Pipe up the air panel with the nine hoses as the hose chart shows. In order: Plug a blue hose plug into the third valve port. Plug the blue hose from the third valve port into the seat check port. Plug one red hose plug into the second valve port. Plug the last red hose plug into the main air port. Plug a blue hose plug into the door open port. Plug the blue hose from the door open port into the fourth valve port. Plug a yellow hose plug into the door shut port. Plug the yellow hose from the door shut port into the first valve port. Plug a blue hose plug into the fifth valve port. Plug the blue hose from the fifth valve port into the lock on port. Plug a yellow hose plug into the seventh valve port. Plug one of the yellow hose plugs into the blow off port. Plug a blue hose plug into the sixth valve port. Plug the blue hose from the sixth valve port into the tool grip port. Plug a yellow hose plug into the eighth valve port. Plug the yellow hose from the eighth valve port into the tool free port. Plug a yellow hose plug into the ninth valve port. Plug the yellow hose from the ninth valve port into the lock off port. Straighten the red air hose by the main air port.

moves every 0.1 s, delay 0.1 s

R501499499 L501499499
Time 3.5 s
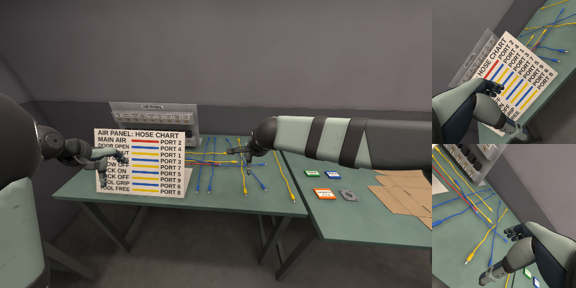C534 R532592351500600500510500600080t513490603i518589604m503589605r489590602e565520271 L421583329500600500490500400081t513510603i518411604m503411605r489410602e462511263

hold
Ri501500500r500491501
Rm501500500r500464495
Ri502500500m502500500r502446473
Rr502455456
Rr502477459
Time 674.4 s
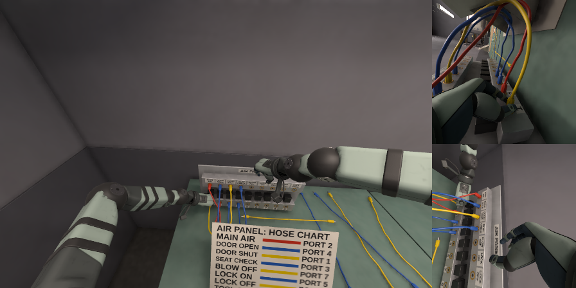C534 R546604343522594526436493577016t513519605i513560605m505537562r491534555e594528266 L493675361517586547402514511001t517470604i513451605m505462553r492464547e427587307

L498499506t500471486i506528485
L498499505t499474487i505526486
L498499504t499475489i505525488
L499499502t499476489i505524488
L499499501t498477490i504523489
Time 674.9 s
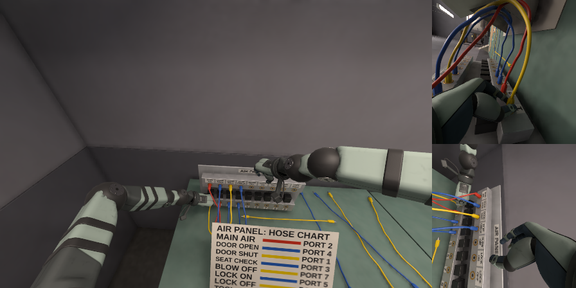C534 R546604343522594526436494577016t513519605i513560605m505537562r491534555e594528265 L493675361517586548402514510001t517470604i514451605m505462553r492464547e427586307

L499499500
L499499499t499478491i504522490
L499499498
L499499497i504521490
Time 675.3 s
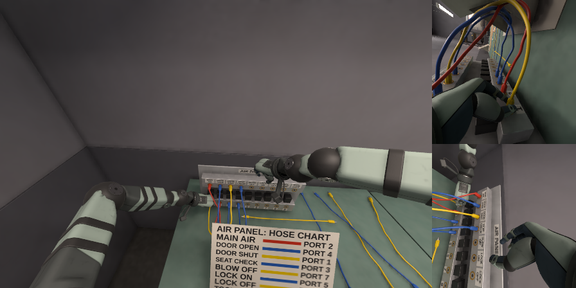C534 R546604343522594526436494577016t513519605i513560605m505537562r491534555e594528265 L493675360517586548401514510002t516471604i514451605m505462553r492464547e426586306

L500499495
L500499495
L500499494
hold
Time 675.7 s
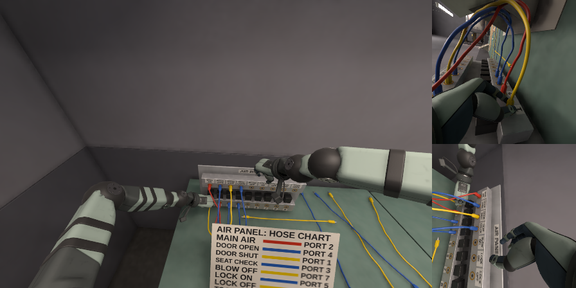C534 R546604342522594526436494577016t513519605i513560605m505537562r491534555e594528264 L493675359517586549401514509002t515471605i513451605m505462553r492464547e426585305

Lt502478491i504521491
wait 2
R500498497 L500499498500500500500
hold
Lt503478491
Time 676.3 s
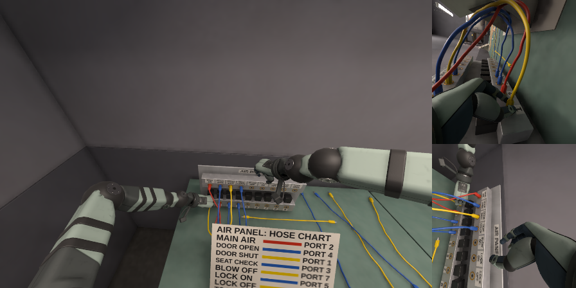C534 R546604342522594526436494577016t513519605i513560605m505537562r491534555e594528263 L493675359516586549401514509002t515471605i513450606m505462553r492464547e426585305

hold
R499497499 L500499499
hold
hold
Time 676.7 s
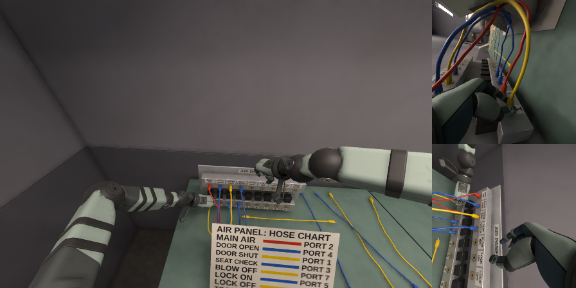C534 R546604342522594526436494577016t513519605i513560605m505537562r491534555e594528263 L493675359516586549401514509002t515471605i513450606m505462553r492464547e426585305

R500499499
R500497499
R500497499
hold
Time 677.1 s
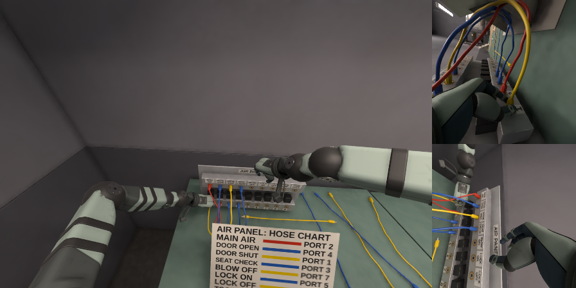C534 R546603342522594526436494577016t513519605i513560605m505537562r491534555e594528263 L493675359516586549401514509002t516471605i513450606m505462553r492464547e426586305

hold
Lt503482493i503517493
Lt501493498i501507498
Lt500501500i500499500
hold
Lt500501500i500499500
hold
Lt500502500i500498500
Lt499506499i499494499m500500502r500501502
Lt498509499i499491499m500503504r500501504
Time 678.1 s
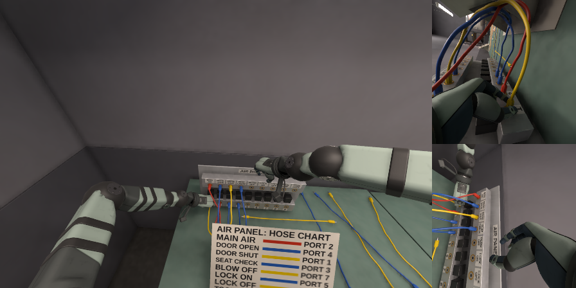C534 R546603342522594526436494577016t513519605i513560605m505537562r491534555e594527263 L493675359516586549401514509006t515473605i513448606m505462553r492464547e426585305

Lt498507500i500494500m500500505r500502507
Lt498504500i500497500m500502504
Lm500500505r500501505
Lm500500505
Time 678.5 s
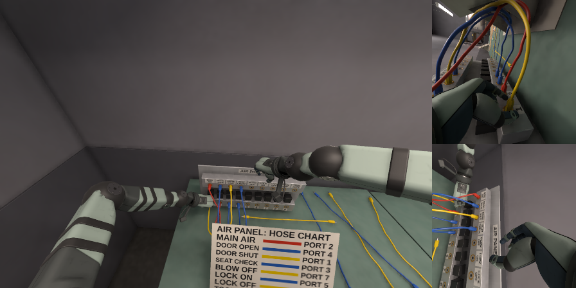C534 R546603342522594526436494577016t513519605i513560605m505537562r491534555e594527264 L493675359516586549401514509017t513481604i513440605m505464558r492466553e426585305

hold
hold
hold
hold
L500498499
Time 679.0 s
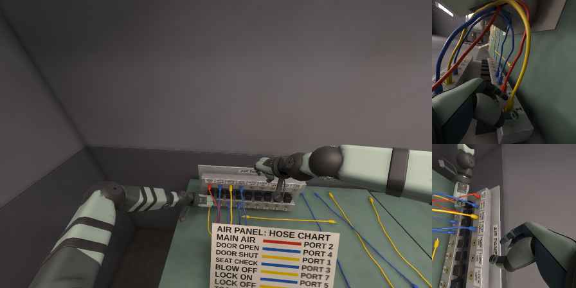C534 R546603342522594526436494577016t513519605i513560605m505537562r491534555e594527263 L493675359516586549401514509017t513481604i513440605m505463562r492467555e426585305

L500496499
L499496499
hold
L500499499499501500500
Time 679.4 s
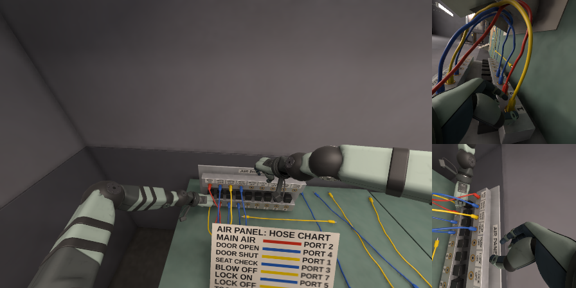C534 R546603342522594526436494577016t513519605i513560605m505537562r491534555e594527263 L493674359516586549401514509017t513481604i513440605m505463562r492467555e426585305

hold
R501500498 L500498496500500500500
R502503498500501500500 L499494491
R504504497500503500500 L498490488
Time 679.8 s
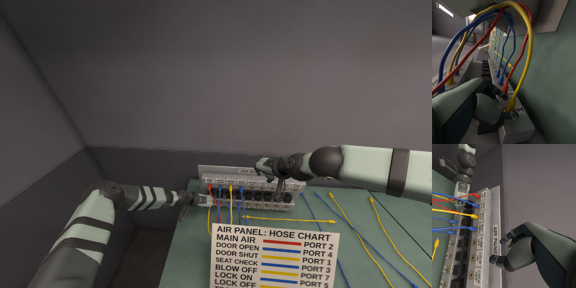C534 R546603342522594526437494577016t513519605i513560605m505537562r491534555e594528263 L493673358517586548401514510017t513481604i513440605m505463562r492467555e426584305

R506502496500505500500 L497486488
R508500495500506501500 L492483489499500500500
R509500494500507501500 L483482491497499499500
R510500494500508501500 L476483493495498499500
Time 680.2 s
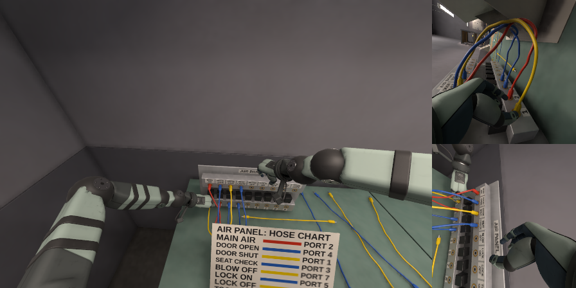C534 R549604341523594524442493582016t513519605i513560605m505537562r491534555e594527263 L491667354517586548401514509017t513481604i513440605m505463562r492467555e422579304

R511500495500508501500 L471484495494498499500
R511500495500508501500 L473482497494497499500
R511500494499509501500 L480479497495496500500
R511500494499509501500 L487474497497495500500e485483489
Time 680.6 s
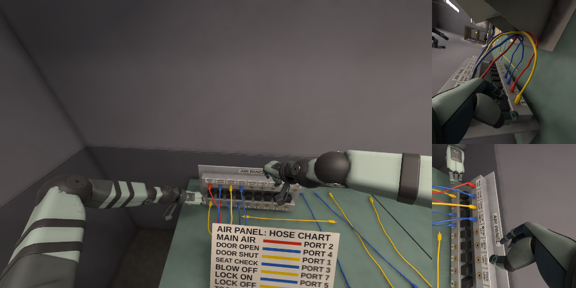C534 R555604339525595520454493589016t513519605i513560605m505537562r491534555e595527261 L479659352516590541401516503017t513481604i513440605m505463562r492467555e412570298

R511500494500508501500 L490469497497493500500
R511500494500508501500 L491466498497493500500
R512500494500508501500 L492465499497493500500
R512500494500508501500 L493467499497493500500
